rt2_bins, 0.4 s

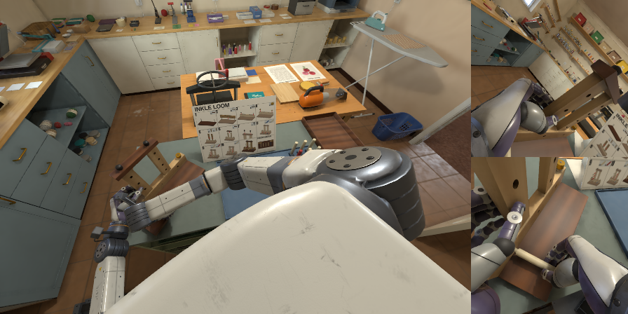R 449 111 913, 10 45 -89, 42 -83 -37, 10, tips 16 35 124, 21 61 126, 4 60 125, -12 54 121, -28 58 109. L 560 116 1003, 40 -91 -7, -92 -40 -1, 16, tips 15 -29 125, 20 -60 126, 3 -61 125, -13 -61 121, -27 -57 109. Base. Camera 104 -44 1610, 45 -34 -82, -61 -79 0

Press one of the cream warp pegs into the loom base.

0 128 129 128 128 128 128 255 128 128 128 128 127 127 128 128 128 128 128 128 128 128 128 128 128 128 128 128 128 252 128 128 128 128 128 128 128 128 128 128 128 128 128 128 128 128 128 128
